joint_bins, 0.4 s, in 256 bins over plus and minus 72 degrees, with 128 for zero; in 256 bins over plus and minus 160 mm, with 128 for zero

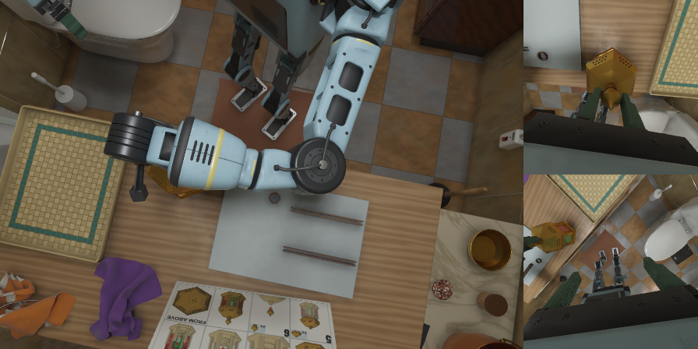R joints 117 26 -73 88 -71 115 -110, 414 -123 429, 0 0 -100, 0 -100 0, 110. L joints 97 30 -78 89 -90 102 -96, 484 146 241, 0 0 -100, 40 -91 0, 35. Torso joints 519. Base. Camera 431 386 1028, -9 -8 -99, -68 73 0

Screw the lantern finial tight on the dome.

128 128 128 128 128 128 128 255 128 128 129 128 128 128 208 82 128 128 128 128
